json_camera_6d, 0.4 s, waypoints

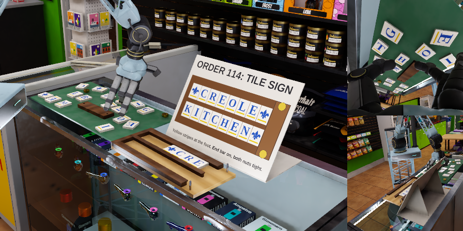R -169 -68 1698, -19 81 55, -32 48 -82, 44, tips 0 -35 158, 30 124 157, 0 33 160, -30 125 157. Camera 678, 1 -92 -39
{"arm": {"position": [-0.169, -0.068, 1.698], "rotation": [0.928, 0.330, -0.172, -0.322, 0.481, -0.815], "gripper": 0.044, "thumb": [0.000, -0.035, 0.158], "index": [0.030, 0.124, 0.157], "middle": [0.000, 0.033, 0.160], "ring": [-0.030, 0.125, 0.157]}}

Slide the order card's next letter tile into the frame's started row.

{"arm": {"position": [-0.171, -0.066, 1.736], "rotation": [0.796, 0.441, -0.415, -0.597, 0.452, -0.663], "gripper": 0.045, "thumb": [0.000, -0.035, 0.158], "index": [0.030, 0.124, 0.158], "middle": [0.000, 0.033, 0.161], "ring": [-0.030, 0.125, 0.157]}}
